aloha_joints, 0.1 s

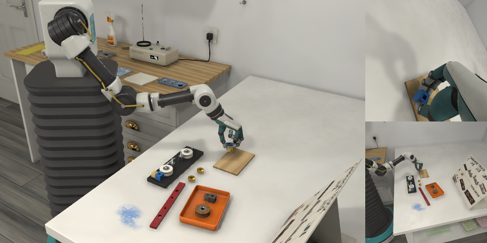R joints 30 2 72 -5 -63 -6, 608 -274 43, 1 -17 -99, 100 5 0, 18, tips 15 28 124, 24 60 125, 6 60 125, -10 43 56, -22 42 51. Torso joints 443. Base. Camera 364 -1542 825, 4 88 -47, 100 -4 1
[0.519, 0.034, 1.248, -0.084, -1.108, -0.097, 0.18, 0.015, 0.028, 0.124, 0.024, 0.060, 0.125, 0.006, 0.060, 0.125, -0.010, 0.043, 0.056, -0.022, 0.042, 0.051, 0.443, 0.000, 0.000, 0.000]

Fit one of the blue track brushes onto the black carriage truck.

[0.507, -0.006, 1.244, -0.243, -1.125, 0.108, 0.03, 0.016, 0.040, 0.121, 0.023, 0.056, 0.124, 0.006, 0.054, 0.123, -0.010, 0.043, 0.056, -0.022, 0.042, 0.051, 0.443, 0.000, 0.000, 0.000]
